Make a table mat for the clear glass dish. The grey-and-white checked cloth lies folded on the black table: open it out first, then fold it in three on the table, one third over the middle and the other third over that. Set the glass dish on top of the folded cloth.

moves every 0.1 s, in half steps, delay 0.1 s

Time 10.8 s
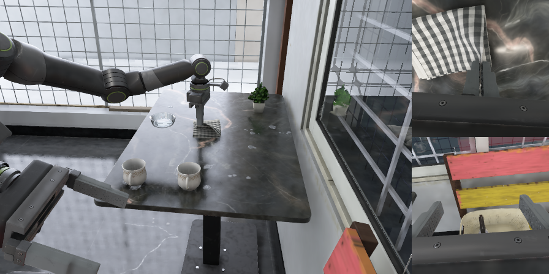C528 R472575330592538494493500400110e399618305 L498634530501600500469500405003e426592513

L532474518505534493500
L531484523508534490500
L530490527510534488500
L528498527512532486500
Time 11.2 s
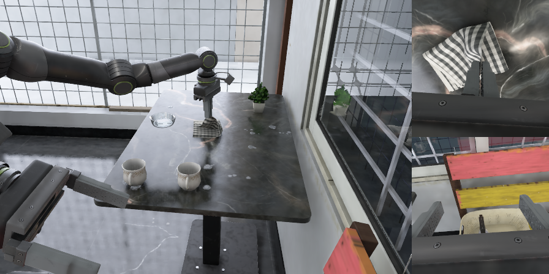C528 R472576330592538494493500400110e399618305 L505629535506600503445506417003e432584510

L528504527513530483500
L526514528513530485500
L528518527515530485500
L530520521515528485500
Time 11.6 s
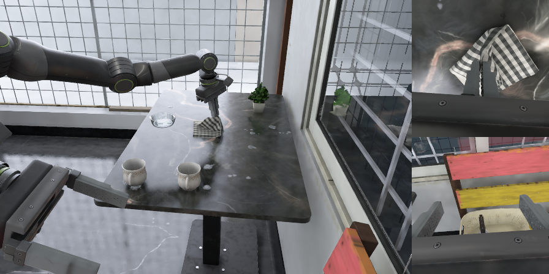C528 R472575330592538494493500400110e399618305 L512632542518598510428520433003e433582510

L531518514518528486500
L532514506518530486500
L531512500518530486500
L530512496518528486500
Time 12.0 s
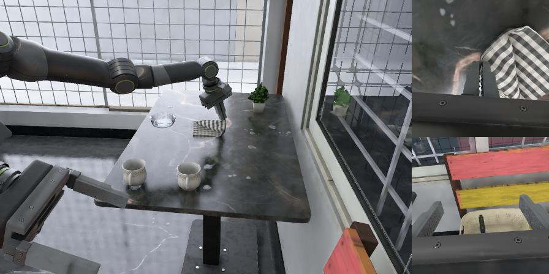C528 R472576330592538494493500400110e399618305 L519636545530594516419533451003e434582508

L531508492518528486500
L532504484518530488500
L530502478517530493500
L527500470516532497500
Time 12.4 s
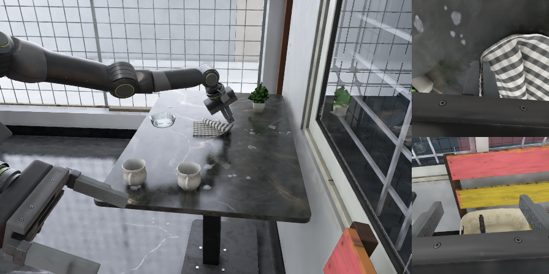C528 R472576330592538494493500400110e399618305 L527638543542588520415546476003e435585506

L524498463514532501500
L519502460513530504500
L515506459513528504500
L511510459511526504500
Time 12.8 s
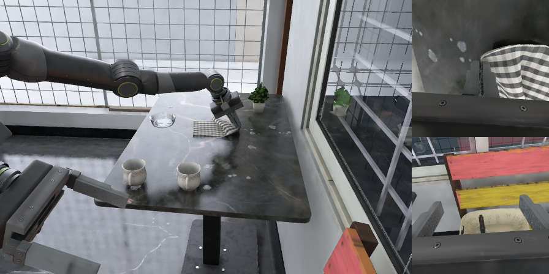C528 R472576330592538494493500400110e399618305 L534640535547587519412546505003e439582500

L507510460509524502500
L501502473506514501500
L494500491
hold
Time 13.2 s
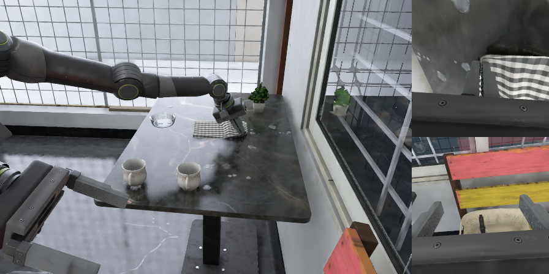C528 R472576330592538494493500400110e399618305 L536642529547586517412544520003e441582496

hold
hold
L493496497500500500527
hold
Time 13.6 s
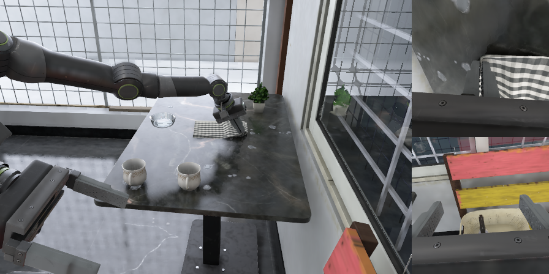C528 R472576330592538494493500400110e399618305 L536642529547586517412544520003e441582496

hold
hold
hold
hold
